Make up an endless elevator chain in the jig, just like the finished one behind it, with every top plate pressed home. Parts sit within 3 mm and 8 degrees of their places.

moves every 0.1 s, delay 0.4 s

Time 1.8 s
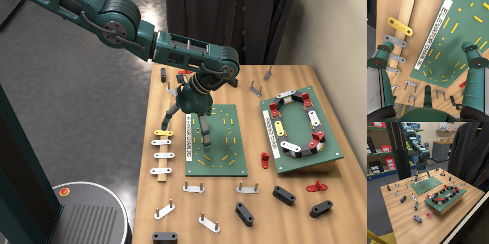C544 R508666418500600500600500491148t500416653i573542653m427542653e464583419

hold
R501499499500501500500t500506500i495497500m505497500
R503499498499502499500t500512500i490494500m510494500
R507498496499504497500t500511500i490494500m510494500
R509498493498507496500t500509500i491495500m509495500
R512497489497510495500t500506500i491495500m509495500
R515496487497512494500t500505500i491495500m509495500
R515496485497514493500t500505500i491495500m509495500
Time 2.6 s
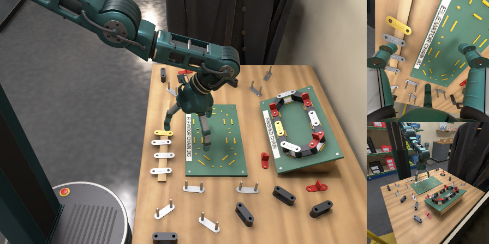C544 R509666418501600499599499489134t500425653i565538653m435538653e465582419

R514496483497515493500t500507500i491495500m509495500
R512495483497516493500t500508500i490494500m510494500
R512495483497516493500t500508500i490494500m510494500
R510496482498516494500t500508500i490494500m510494500
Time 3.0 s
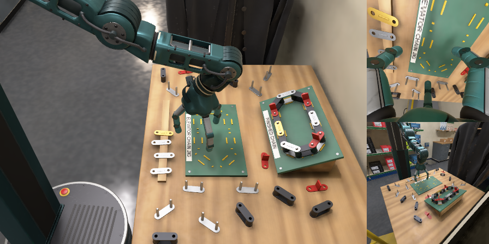C544 R515664413508599494596490474111t500433653i554531653m446531653e465582417

R509496482498516494500t500508500i490494500m510494500
R508497483499516495500t500508500i489494500m511494500
R507497483499517495500t500509500i489494500m511494500
R506496483499517495500t500512500i489493500m511493500
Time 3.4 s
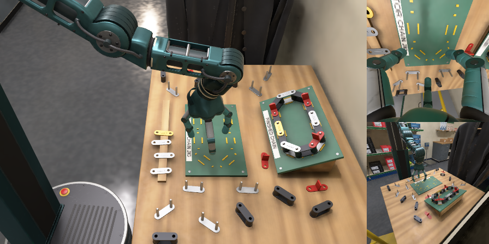C544 R520662405516598487586480453087t500443653i543525653m457525653e463585413

R504497484499516495500t500512500i489493500m511493500
R503498484500517496500t500513499i489494499m511494499
R501498485500517496500t500513499i494497499m506497499
R500498486500517496500t500513500i496498500m504498500
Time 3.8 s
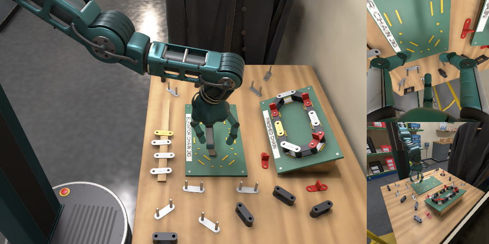C544 R523661397519596480570473434061t500454653i530517653m470517653e461586409

R499499486501517496500t500511500i498499500m502499500
R498500486501517497500t500505498i490494496m510494496
R496500486502517497500t500502500i499499500m501499500
R495500487502517497500t500503499i497498499m503498499
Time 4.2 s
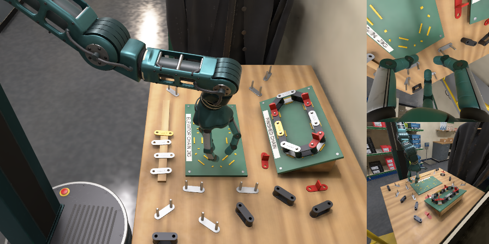C544 R524659390519595475549468419033t500470652i520511652m481511652e459589406

R494501489502517498500t500510497i491495496m508495496
R494500490503517498500t500499500i501501500m499501500
R493501490503517498500t500498502i505503502m495503502
R492501491503517498500
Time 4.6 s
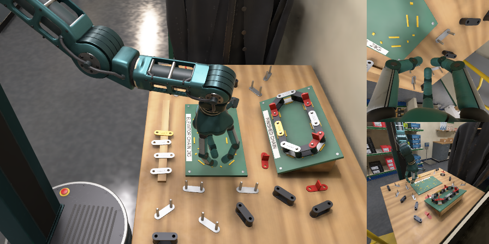C544 R522659384517595472525469408020t500478652i514508651m486508651e455592403

R491503492504516499500
R491503493505516499500
R490503493505517499500
R490502494505517499500
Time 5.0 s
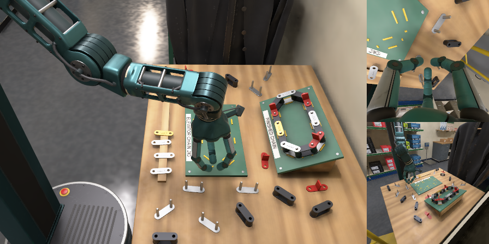C544 R519660380512595472500472404020t500480652i515509651m485509651e451596401

R489503494505516499500
R489503496505516500500
R488504498506516500500
R488504499507516500500
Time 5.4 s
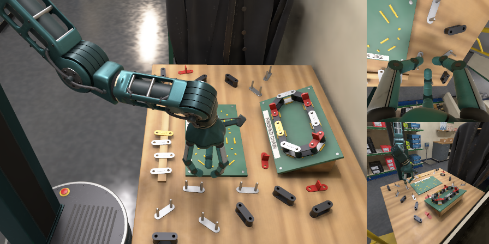C544 R515661377507597477476479405023t500480653i517510652m483510652e446599400

R487505499507516500500
R487504500507516500500
R487503501507515500500
R488503502506513500500
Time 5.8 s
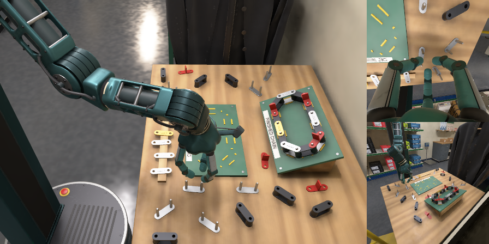C544 R510662376503599484453487413023t500480653i517510652m483510652e441603399

R490504503505510500500
R493503502504507501500
R495502501503505501500
R497502501502503500500
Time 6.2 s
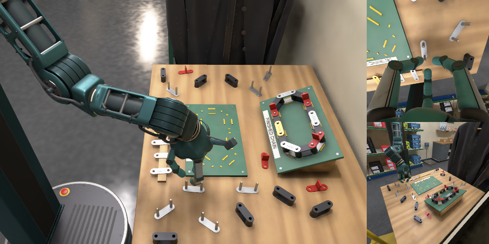C544 R504664376501600494434496425023t500480653i517510652m483510652e435606399

hold
hold
hold
R500501501
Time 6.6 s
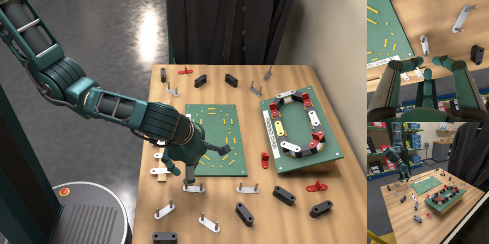C544 R501665378500600500427500432024t500480653i517510652m483510652e432608399

R501503501
R501506501
R502509501
R502511502
R501512502
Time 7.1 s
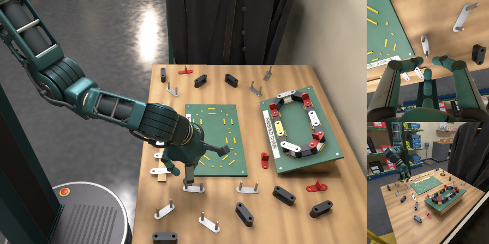C544 R501665378500600500427500432024t500480653i517510652m483510652e431609399

R500513502
R500513501
R500512500
R500509500
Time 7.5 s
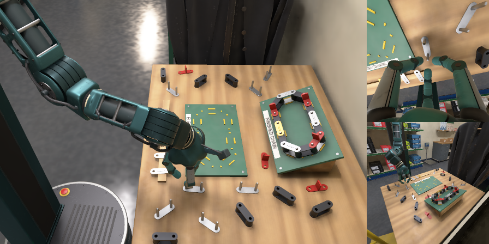C544 R502670379500600500427500432024t500480653i517510652m483510652e432608399

R500506500
R500504500
hold
hold
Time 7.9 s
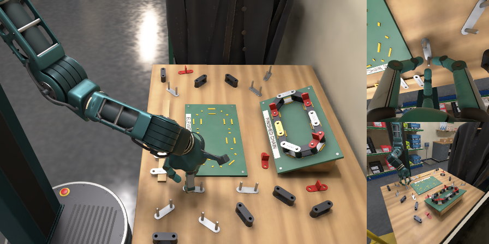C544 R502675379500600500427500432024t500480653i517510652m483510652e432608399

hold
hold
hold
hold
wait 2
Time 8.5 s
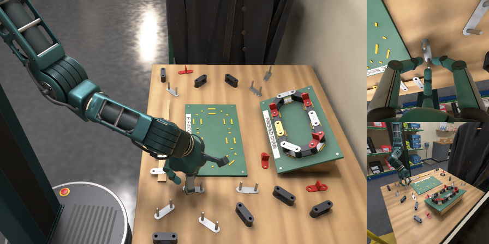C544 R502677379500600500427500432024t500480653i517510652m483510652e433608399

R500500499
R501500498
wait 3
R500500500t500506500i496498500m504498500
hold
Rt500506500i496498500m504498500
Rt500506500i496497500m504498500
Rt500506500i496498500m504498500
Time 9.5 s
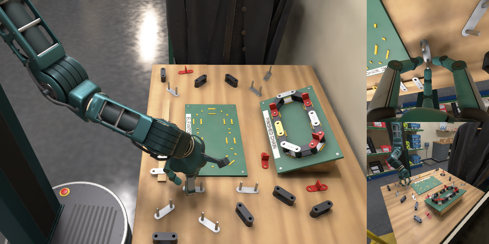C544 R502677378500600500427500432024t500480653i517510652m483510652e433608399

Rt500506500i496497500m504497500
Rt500506500i495497500m505497500
Rt500501500i499500500m505497500
Rt500506497i493496496m506497497
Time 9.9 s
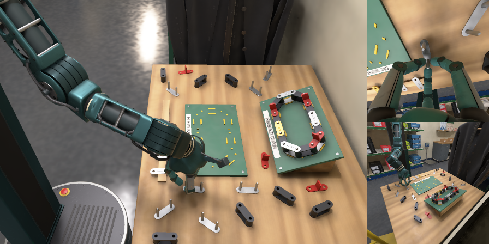C544 R502677378500600500427500432012t500487653i513508653m487508652e433608399

Rt500515490i482489487m517490487
Rt500520488i476486483m522487483
Rt500518489
hold
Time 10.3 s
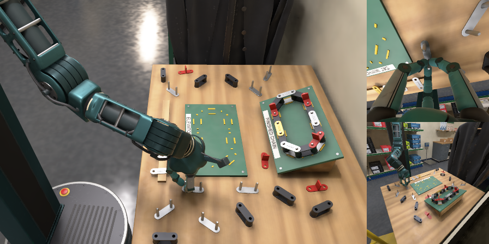C544 R502676378500600500427500432004t500492654i510506654m490506654e433608399

Rt500516490
hold
hold
R500499500
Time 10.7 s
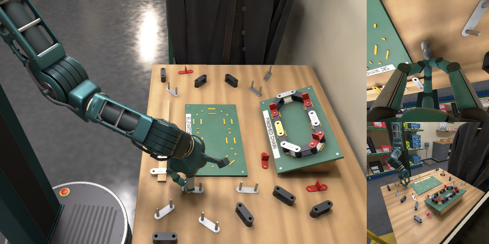C544 R502677378500600500427500432000t500495652i509505652m492505652e433608399

R500497500
R500495500
R500494500
R500492500
R500490500
R500490500
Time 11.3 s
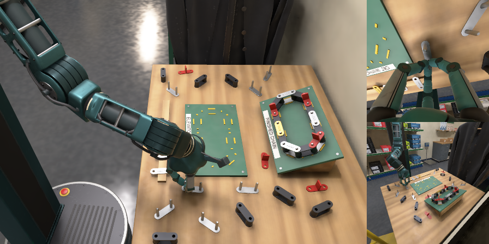C544 R502676378500600500427500432000t500495652i509505652m492505652e433608399

R500492500
R500494500t500516491i477487483m521489485
R500495500m521489485
Rm521489485
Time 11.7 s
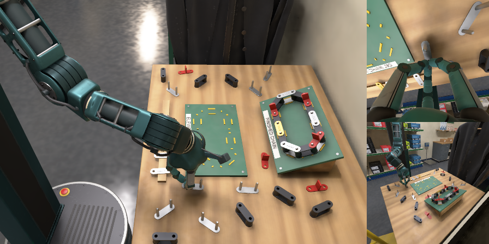C544 R502672378500600500427500432000t500495652i509505652m492505652e433608399

Rm521489485
Rm521489485
Rm522490485
Rm522490485
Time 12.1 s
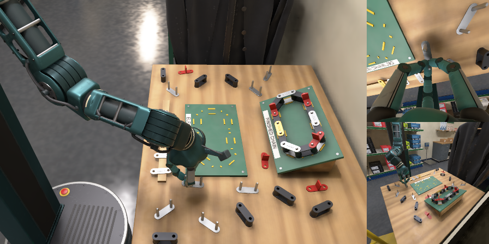C544 R502670378500600500427500432000t500495652i509505652m492505652e432608399

Ri476487483m522490485
Rm522490485
R501500502m522490485
R502500505m522490485
R502500510m522490485
R502499515m522490485
R504499521m522490485
R505499525500499500500t501515491i476487483m522490485
R506499531t501515491i476487483m522490485
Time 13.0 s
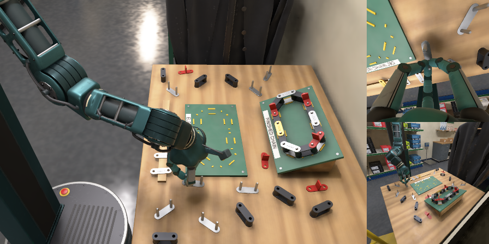C544 R503670379500600500427500432000t500495652i509505652m492505652e433608400

R507499535500499499500t501515491i476487483m522490485
R507500537499498499500t501515491i476487483m522490485
R507500538t501515491i476487483m522491485
R508499539500499500500t501515491i476487483m522491485
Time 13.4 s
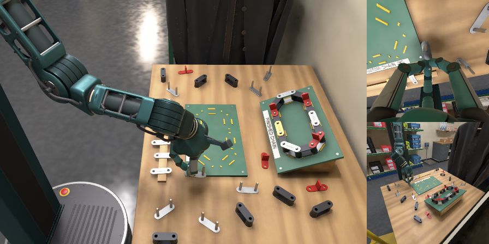C544 R505670387500600500427500431000t500495652i509505652m492505652e432610403

R509500538500499499500t501515491i476487483m522491485
R509500538500498499500t501515491i476487483m522491485
R508499539t501515491i476487483m522491485
R509499539500498499500t501515491i476487483m522491485
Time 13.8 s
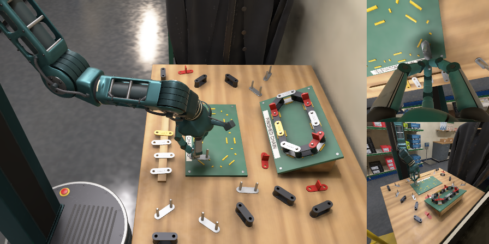C544 R508669403501600499429500430000t500494652i509505652m492505652e432611410

R509500538500498499500t501515491i476487483m522491485
R508500538t501515491i476487483m522491485
R507500538500499499500t501515491m522491485
R507499537500498499500t501515491m523491485
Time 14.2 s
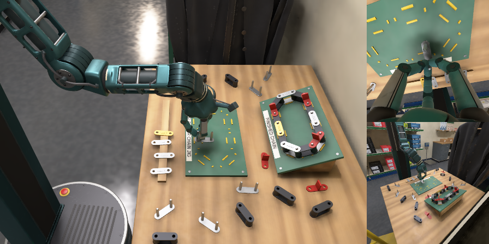C544 R512669420501600499430500429000t500495652i509505652m492505652e434611416

R507499536t501515491m523491485
R506501532t501515491m523491485
R506502527t501515491m523491485
R504504521t501515491m523492485
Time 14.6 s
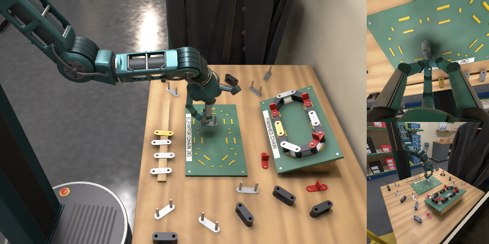C544 R516670436502600498432500427000t500495652i509505652m492505652e437609423

R503505515500499499500t501515491m523492485
R501506508t501515491m523492485
R501505503t501515491m523492485
R500503501t501515491i476487482m523492485
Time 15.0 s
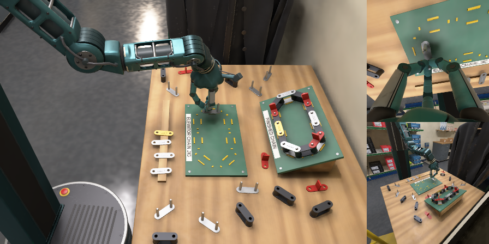C544 R519670450502600498433500426000t500495652i509505652m492505652e441606429

Rt501515491i476487482m523492484
Rt501515491i476487482m523492484
Rt501515491i476487482m523492485
Rt501515491i476487482m523492485
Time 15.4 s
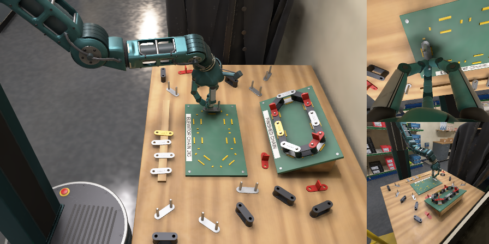C544 R520672454503600498433500426000t500495652i509505652m492505652e443605431

Rt501515491i475487482m523492485
Rt501515491i475487482m523492485
Rt501515491i475487482m523492485
Rt501515491i475487482m523492485
R500501500t501515491i475487482m523492485
R500503500t501515491i475487482m523492485
R500504500t501515491i475487482m523492485
R500503500t501514491i475487481m523493485
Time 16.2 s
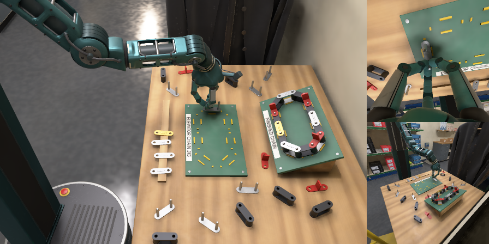C544 R520673454503600498433500426000t500495652i509505652m492505652e443605431

R501502500t501514491i475487481m523493485
R501503500t501514491i475487481m523493485
Rt501514492i475487482m523493485
R500501500t501514492i475487482m523492485
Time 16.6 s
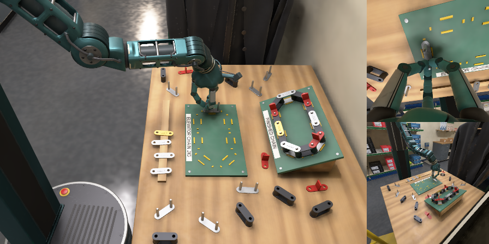C544 R520674454503600498433500425000t500495652i509505652m492505652e443605431

R500501500t501514492i475487482m523492485
Rt501514492i475487482m523493485
Rt501514492i475487481m523493485
Rt501516490i472485478m526491482
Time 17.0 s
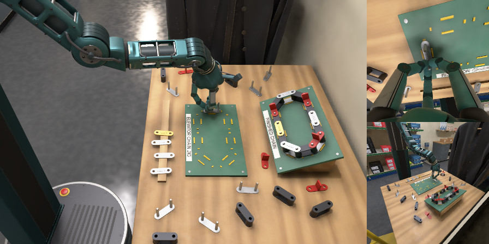C544 R520675454503600498433500426000t500495652i509505652m492505652e443604431

Rt501514492i475487481m523493485
Rt501514492i475487481m523493485
Rt501514492i475487481m523493485
Rt501514492i475487481m523493485
R499501499t501514492i475487481m523493485
Rt501514492i475487481m523493485
Rt501514492i475487481m523493485
R499501500t501514492i474487481m523493485
Rt501514492i474487481m523493485
Rt501516490i472485478m526491482
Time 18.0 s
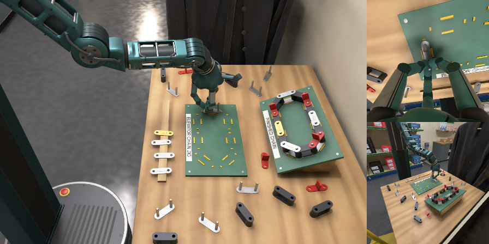C544 R520675454503600498433501426000t500494652i509505652m492505652e443605431

Rt501518488i469484474m528490479
Rt501515491i475487481m523490484
Rt500505498i491495495m508497496
Rt500499500i501500500m499500500
Rt500498500m499501500
